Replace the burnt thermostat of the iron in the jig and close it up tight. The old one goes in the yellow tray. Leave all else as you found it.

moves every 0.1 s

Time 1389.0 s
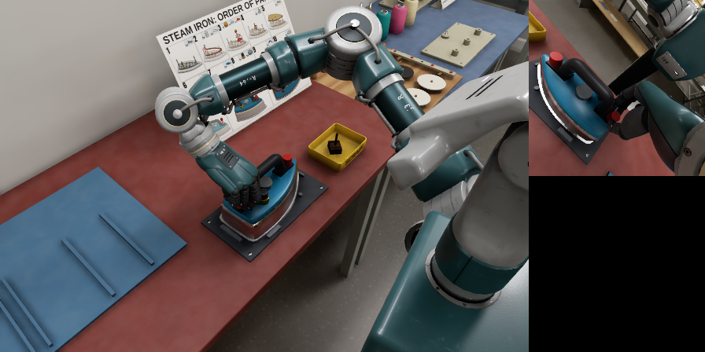C547 R488650378499600500591501458015t515530624i524560626m506561626r490540566l478539560e538585410

Rt500498500i500494500m500494500
Ri500493500m500494500
R500501499501501500500i499493499m501499499
R500501500501508500500t500505499i499497498m500498498
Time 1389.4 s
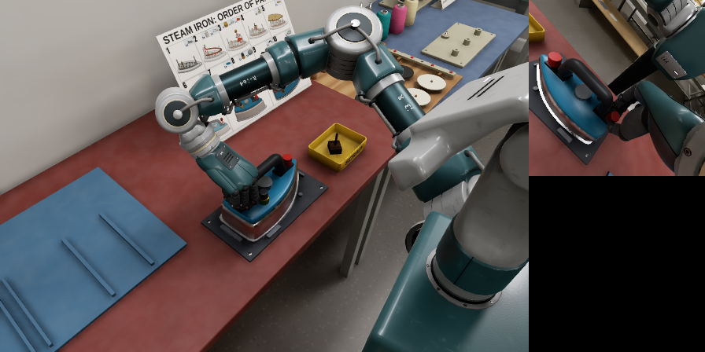C547 R488650377499600501590501456012t515528624i524554626m506557626r490540566l478539560e538585410

R499500500500515500500t500510498i498496498m500496498r500500498l501500498
R499500500500518500500t501513497i498495498m500493498r500500497l501500497
R499500499500519500500t501511497m500493497r500500497
R499500499500519501500m500492497r500500497l501500497
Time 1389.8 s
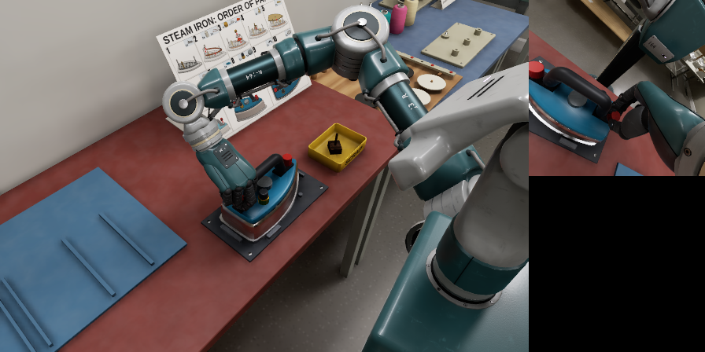C547 R488650378500600500575500434007t515534623i524554625m506557626r490540563l479539557e541586412

R498500499500519501500r500500497e511498504
R499500499500519500500t502508498i499494498r500500497l500500498
R499500499501519500500r500500497l500500498
R499500499501519501500
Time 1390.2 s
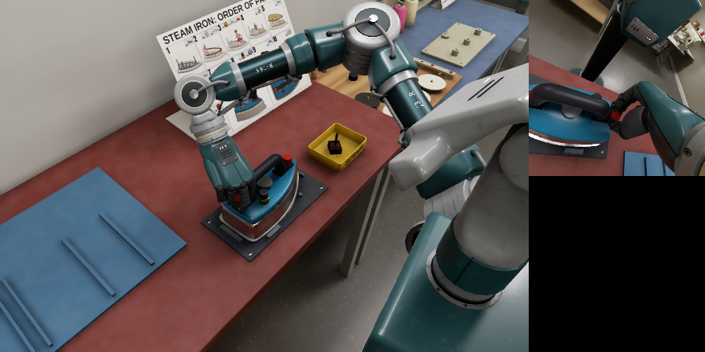C547 R488650378500600501554501416007t515534624i524554626m507558626r490540559l479539554e546585414

R499500499500519501500m499491496r500501497l500501498
R499500499500519500500
R499500499500519500500
R499500499501519501500r500501499l500501499
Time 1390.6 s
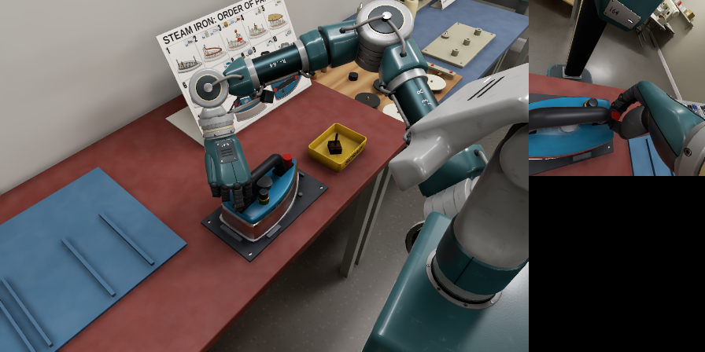C547 R488651377500600500528500404007t515534624i524554626m506557626r490541557l479540552e552585416

R499499499501519501500
R499499499500519500500
R499499499500517500500r499501499l500501499
R499499499500511501500
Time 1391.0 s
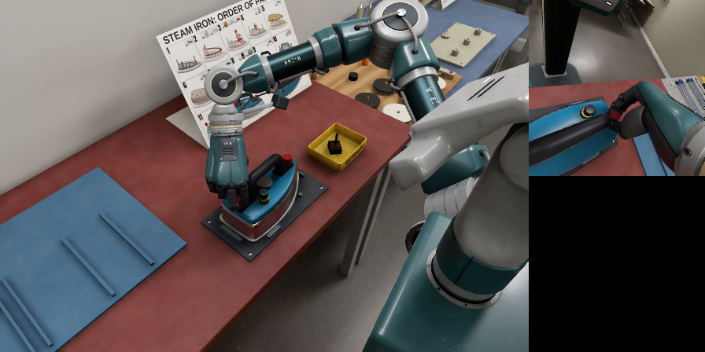C547 R487650377501600501503501400007t516533624i524554626m506557626r490542556l478542551e559585418

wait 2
Rt500506498i499496498m500494497r500501500
Rt500502499i499499499m500498499r500501500
Rt500499500i500501500m500501500r500499500
Rt500499500i500501500m500502500r500499500
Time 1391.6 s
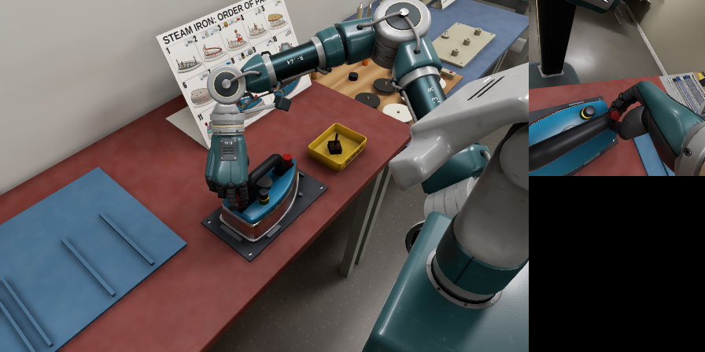C547 R487650378500600500502500400009t516532624i524555626m506557626r490542556l478542551e560585418

Rt500498500i500501500m500502500
Rt500497500i500502500m500503500
Rt500494500i500507500m500507500r500500501l500499501
Rt500494500i500513499m500508499r500498503
Rt500497500i499513499r500499506l501498505
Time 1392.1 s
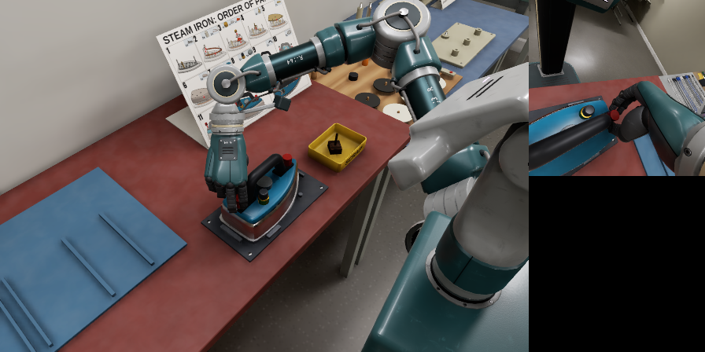C547 R487650378500600501502501400022t515527624i525563625m506564626r490541557l478541552e560585418

Rt500500501i499505500r500499504l501499503
R501500498500499500500i499499501r500500503l501499505
R501500498500492500500r500500502l500499504e493498498
R501500499500485500500i500498500r500500502l500499504
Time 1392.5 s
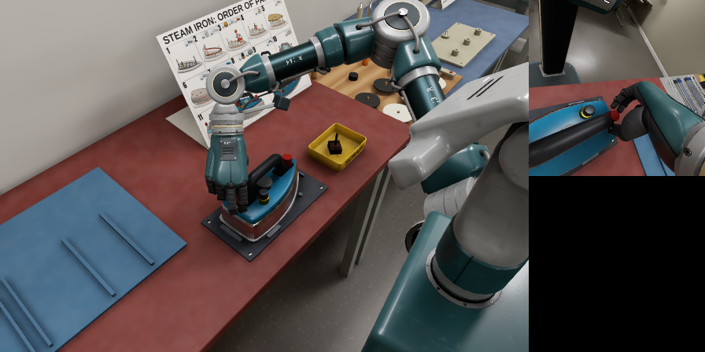C547 R487650377500600500506500400026t515527625i523568626m506567625r490540562l479539557e559584418

R500500499501482500500r500500502l500500502
R500500498501482500500r500500502
R501500498500482500500r500500502
R501499499500481499500
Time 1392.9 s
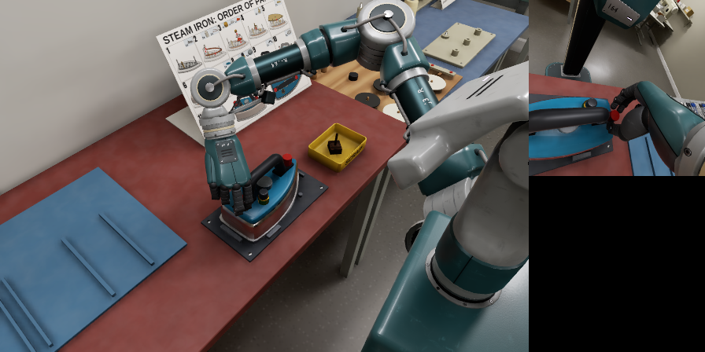C547 R487651377499600501533501406025t515527625i524566625m506567625r490540565l479539559e552585416

R500499499500481499500r500500501
R500500498500482500500
R501500499500482500500
R502500499501482500500
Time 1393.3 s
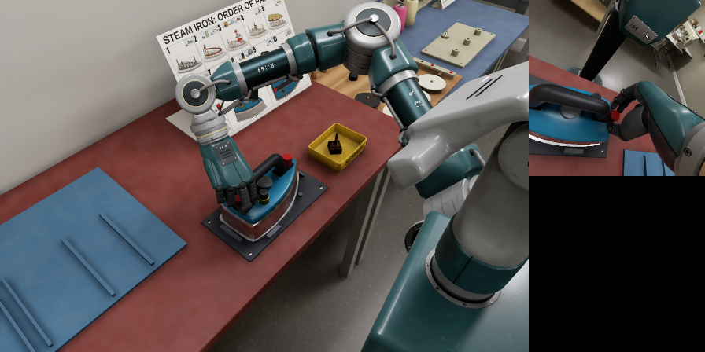C547 R487650378500600500558500418025t515527625i524566625m506567625r490540566l479539559e546586414

R501500499501482500500
R501499499500482500500
R501500499500481500500
R501500499500481500500e488498493
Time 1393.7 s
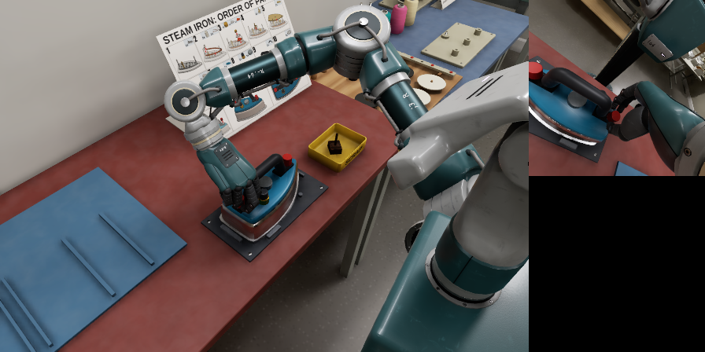C547 R488651378499600500578501438025t515527625i524567625m506567625r490540566l479539559e541586412

R500500498501482500500
R500499498501483500500
R500500499500489500500
hold
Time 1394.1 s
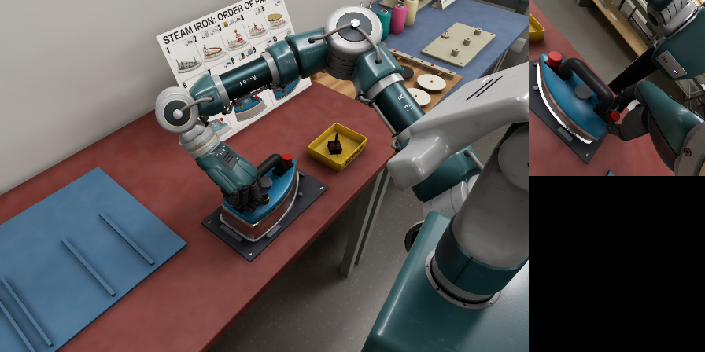C547 R488651378499600500590501457025t515527625i524567625m506567625r490540566l479539559e538585410

hold
hold
Rt500504500i500497500m500498500
Rt500506500i500495500m500495500
Ri500495500
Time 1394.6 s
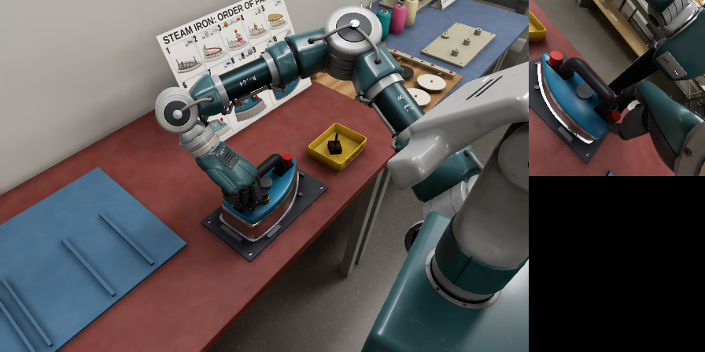C547 R488651378499600500591501458020t515530625i524564626m506565625r490540566l479539559e538585410

Ri500495500m500495500
Rt500500499i500495500m500495500
Ri500494500m500495500
R501499499500501500500i500494500m500495500
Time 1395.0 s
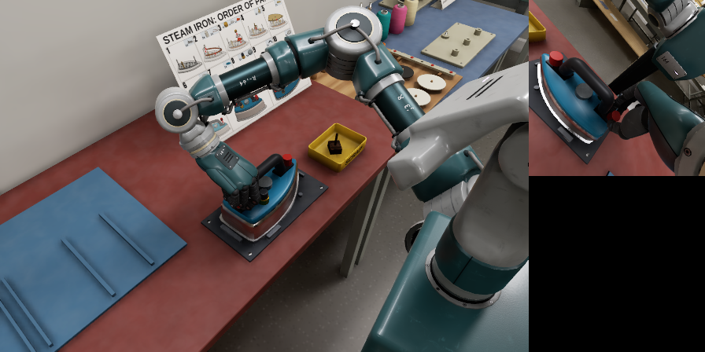C547 R488651378499600500591501457013t516530624i524558626m506559626r490540566l478539559e538585410

R500500499500508500500t499500500i500494500m501495500
R500500499501515500500t500504500i499498499m500498499
R500500499501518500500t500510498i499496498m500496498r500500498l501500498
R499500499500519500500t501512497i498495497m500494497r500500497
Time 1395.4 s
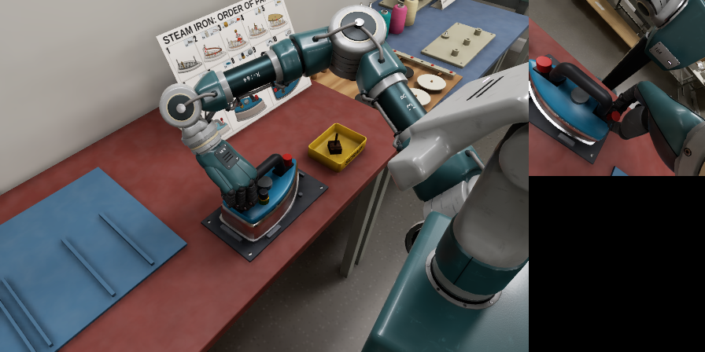C547 R488651378499600501581501442009t515532624i524554625m506558626r490540566l479539559e540586411

R499500499500519500500t501509498r500500497l501500497
R499500499500519500500t501507498i499496499r500500497
R499500499500518500500t502508498i499495499r500500497l501500498
R499500499500518500500t502509497i499494498m499492496r500500497l500500498
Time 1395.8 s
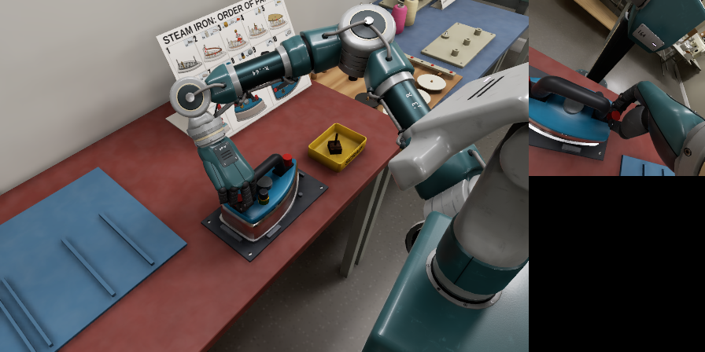C547 R488651378500600500562500422008t515533624i524554626m507558626r490540562l479539556e545586414

R500500499500519501500t502510497m499491496r500500497l500500498e514497504
R499500499500519501500l500500498
R499499499501518500500r500501497l500501498
R499499499501518500500l500501498
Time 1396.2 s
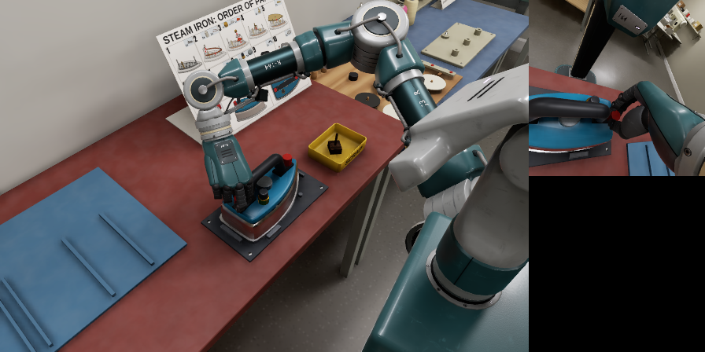C547 R487651378500600500538500408008t515533624i524554625m506558626r490540558l479540553e551585416

R499499499500519501500
R499499499500519501500
R499499499500519500500r499501499l500501499
R499500498500517500500
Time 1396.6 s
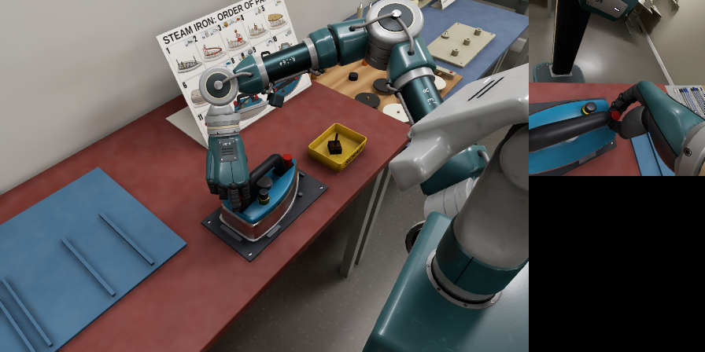C547 R487651378501600500511500401008t516533624i524554625m506558626r490541557l479541552e557585417

R499500498500511501500
R499499499m500493496r500502499
hold
hold
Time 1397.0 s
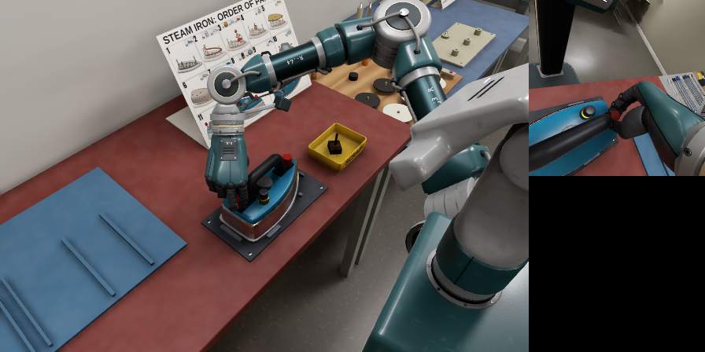C547 R487651378500600500501500400008t516533624i524554625m507557626r490543556l478541551e560585418

Rt500505499i499497499m500496498
Rt499500500i500499500m499500500r500499500
Rt500499500i500501500m500501500
Rt500498500i500501500m500502500
Rt500498500i499502500m500503500
Rt500497500i499503500m500503500
Rt500494500i500511499m500508500r500499502l500500502
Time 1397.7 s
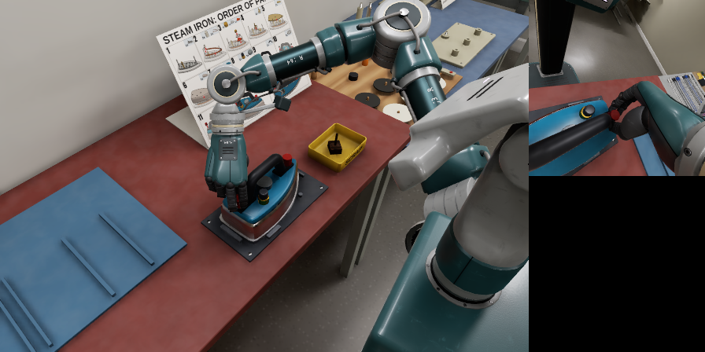C547 R487651378500600500501500400014t516530624i524558626m506560626r490542556l478541551e560585418

Rt500496500i500512499r500499506l500499503
Rt500499500i499509499r500499505l501498506
Ri499502500l500499504
R501500498501496500500i500498500r500500502l500500503
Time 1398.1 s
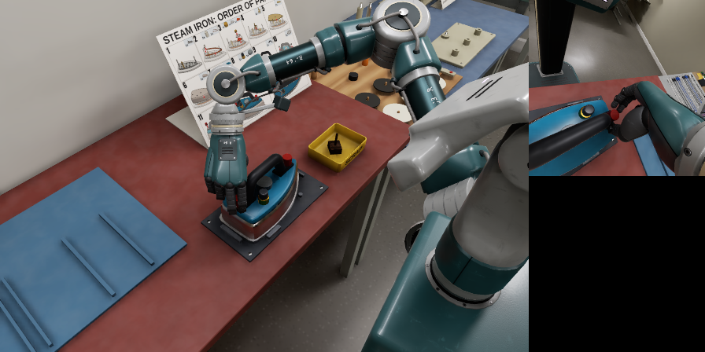C547 R487651378500600500501500400026t516527624i524569625m506567626r490541561l478540556e560585418

R501500498501488500500t499500500r500500502l500500502
R500500498500483500500r500500502
R500500499500482500500r500500502l500500501
R501500499500481500500r500500502l501500501
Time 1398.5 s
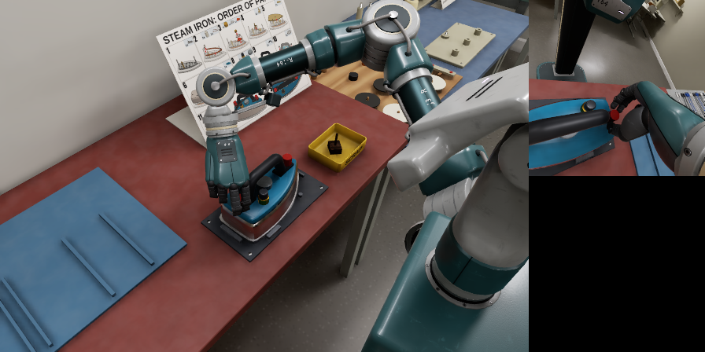C547 R487651377499600500523501403025t515527624i524567625m506567626r490541564l478540558e555585417

R502499499500481500500r500500502e484499495
R501499498501481499500
R501499498501482499500l500499501
R501500499500482500500
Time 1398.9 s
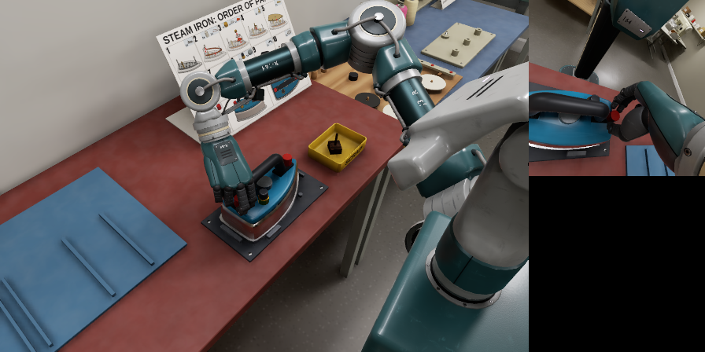C547 R487651377500600501549501413025t515527624i524567625m506567626r490541566l479539559e548585415

R501499499500481500500
R501499498500481500500
R501500498500482500500
R501500499501482500500
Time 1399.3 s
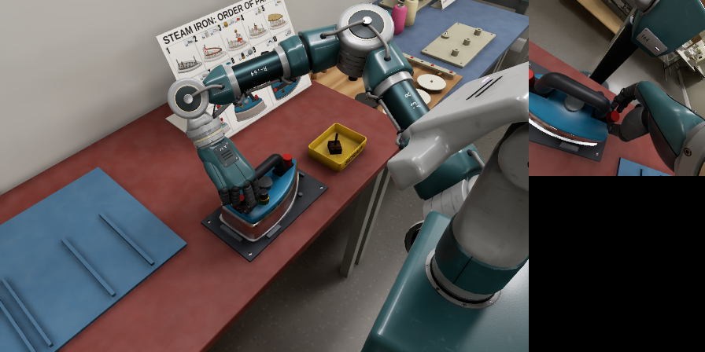C547 R488650377499600500572500430025t515527624i524567625m506567626r490540566l479539560e543586413

R501499499501482500500
R500499498500482500500
R500500498500481500500
R501500499501485500500
